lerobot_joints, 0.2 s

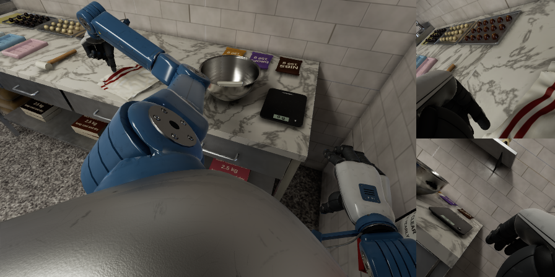R joints 30 14 -62 126 9 -56 26, 525 245 58, 33 46 -82, 47 67 57, 136, tips 21 -15 175, 30 149 177, 6 149 178, -18 150 173, -40 147 146. L joints 46 53 99 78 -43 -75 -22, 17 1127 80, 1 1 -100, 25 -97 -1, 24, tips 21 -34 177, 21 -98 178, 9 -62 106, -14 -57 93, -30 -56 84. Torso joints 380. Camera 85 79 593, 26 62 -74, 92 -38 0
{"right_j1.pos": 29.7, "right_j2.pos": 14.4, "right_j3.pos": -61.6, "right_j4.pos": 125.8, "right_j5.pos": 9.4, "right_j6.pos": -55.9, "right_j7.pos": 26.1, "right_grip.pos": 100, "right_thumb_x.pos": 21.3, "right_thumb_y.pos": -15.5, "right_thumb_z.pos": 175.3, "right_index_x.pos": 29.9, "right_index_y.pos": 148.5, "right_index_z.pos": 176.9, "right_middle_x.pos": 5.7, "right_middle_y.pos": 149.1, "right_middle_z.pos": 177.9, "right_ring_x.pos": -17.8, "right_ring_y.pos": 149.8, "right_ring_z.pos": 172.7, "right_little_x.pos": -39.8, "right_little_y.pos": 147.1, "right_little_z.pos": 145.8, "left_j1.pos": 46.2, "left_j2.pos": 52.9, "left_j3.pos": 98.9, "left_j4.pos": 78.3, "left_j5.pos": -42.9, "left_j6.pos": -75.2, "left_j7.pos": -22.2, "left_grip.pos": 18, "left_thumb_x.pos": 21.0, "left_thumb_y.pos": -34.4, "left_thumb_z.pos": 176.6, "left_index_x.pos": 21.4, "left_index_y.pos": -97.5, "left_index_z.pos": 178.5, "left_middle_x.pos": 9.2, "left_middle_y.pos": -61.8, "left_middle_z.pos": 105.7, "left_ring_x.pos": -13.8, "left_ring_y.pos": -57.1, "left_ring_z.pos": 93.3, "left_little_x.pos": -30.4, "left_little_y.pos": -55.6, "left_little_z.pos": 84.3, "t1.pos": 380.3}

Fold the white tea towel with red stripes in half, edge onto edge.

{"right_j1.pos": 29.7, "right_j2.pos": 14.4, "right_j3.pos": -61.6, "right_j4.pos": 125.8, "right_j5.pos": 9.4, "right_j6.pos": -55.9, "right_j7.pos": 26.1, "right_grip.pos": 100, "right_thumb_x.pos": 21.2, "right_thumb_y.pos": -15.4, "right_thumb_z.pos": 175.3, "right_index_x.pos": 29.9, "right_index_y.pos": 148.4, "right_index_z.pos": 177.0, "right_middle_x.pos": 5.6, "right_middle_y.pos": 149.0, "right_middle_z.pos": 177.9, "right_ring_x.pos": -17.8, "right_ring_y.pos": 149.7, "right_ring_z.pos": 172.7, "right_little_x.pos": -39.8, "right_little_y.pos": 147.0, "right_little_z.pos": 145.9, "left_j1.pos": 45.4, "left_j2.pos": 53.3, "left_j3.pos": 100.4, "left_j4.pos": 80.5, "left_j5.pos": -47.7, "left_j6.pos": -74.4, "left_j7.pos": -17.1, "left_grip.pos": 11, "left_thumb_x.pos": 21.6, "left_thumb_y.pos": -38.6, "left_thumb_z.pos": 176.1, "left_index_x.pos": 21.9, "left_index_y.pos": -93.3, "left_index_z.pos": 177.4, "left_middle_x.pos": 9.2, "left_middle_y.pos": -61.8, "left_middle_z.pos": 103.2, "left_ring_x.pos": -13.8, "left_ring_y.pos": -57.0, "left_ring_z.pos": 92.4, "left_little_x.pos": -29.7, "left_little_y.pos": -55.7, "left_little_z.pos": 83.3, "t1.pos": 380.3}
